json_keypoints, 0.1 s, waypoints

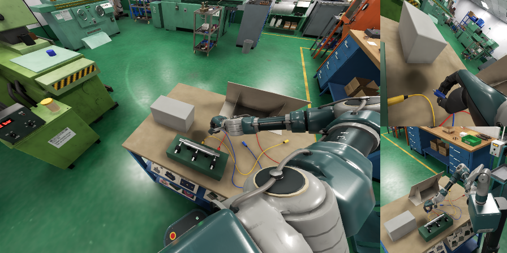R 430 -387 81, 11 -2 -99, 97 -23 11, 10, tips 15 34 124, 23 59 125, 7 59 125, -10 43 56, -22 41 51. Base. Head -30 52. Camera 117 -44 686, 53 -30 -79, -50 -87 0
{"arm": {"points": [416.4, -385.2, 200.6, 415.3, -383.7, 79.7, 443.9, -390.5, 83.0], "thumb": [15.2, 34.4, 123.9], "index": [23.5, 59.0, 125.1], "middle": [6.9, 58.9, 125.2], "ring": [-10.0, 42.8, 56.0], "little": [-21.9, 41.4, 50.8]}, "base": [0.0, 0.0, 0.000], "head": [-0.522, 0.909]}

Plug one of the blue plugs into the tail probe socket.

{"arm": {"points": [433.1, -362.6, 199.7, 443.7, -361.0, 79.8, 463.4, -359.8, 83.2], "thumb": [16.3, 49.4, 119.0], "index": [22.3, 51.7, 122.5], "middle": [6.2, 51.4, 122.1], "ring": [-10.1, 43.0, 55.9], "little": [-21.5, 41.3, 50.8]}, "base": [-0.3, -0.1, 0.000], "head": [-0.520, 0.908]}
